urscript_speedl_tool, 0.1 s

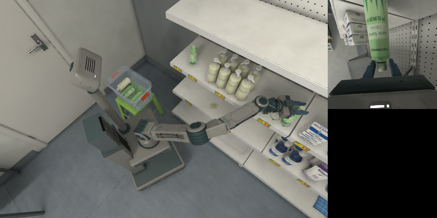R 635 833 407, 99 11 -10, 11 0 99, 39. Base. Camera 1890, -8 88 46, 100 9 0

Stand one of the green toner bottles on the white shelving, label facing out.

speedl(in_tool([0.000, 0.000, 0.000, 0.00, 0.00, 0.00]), a=5)
rq_move(165)
set_base([0.000, 0.000, 0.00])
